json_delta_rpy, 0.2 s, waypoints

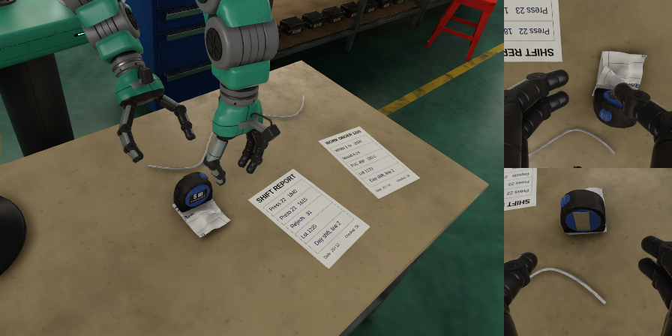R 646 -14 84, 76 -12 -63, -16 -99 -1, 99, tips 0 -59 146, 12 58 146, -12 58 146. L 804 22 110, 12 -1 -99, -10 -100 0, 43, tips 0 34 146, 12 -26 147, -12 -26 147. Camera 1099 -372 602, -39 60 -70, 74 66 14

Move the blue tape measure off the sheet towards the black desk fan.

{"right": {"position": {"x": 7.5, "y": 0.6, "z": -4.0}, "rotation": {"roll": 0.5, "pitch": -1.3, "yaw": 0.0}, "thumb": {"thumb_x": 0.0, "thumb_y": -0.5, "thumb_z": -0.1}, "index": {"index_x": 0.0, "index_y": 0.6, "index_z": -0.1}, "middle": {"middle_x": 0.0, "middle_y": 0.6, "middle_z": -0.1}}, "left": {"position": {"x": 4.7, "y": -24.1, "z": -8.3}, "rotation": {"roll": -0.1, "pitch": -0.4, "yaw": -0.5}, "grip": 0.31, "thumb": {"thumb_x": 0.0, "thumb_y": -2.6, "thumb_z": -0.1}, "index": {"index_x": 0.0, "index_y": 4.2, "index_z": -0.5}, "middle": {"middle_x": 0.0, "middle_y": 4.0, "middle_z": -0.5}}}
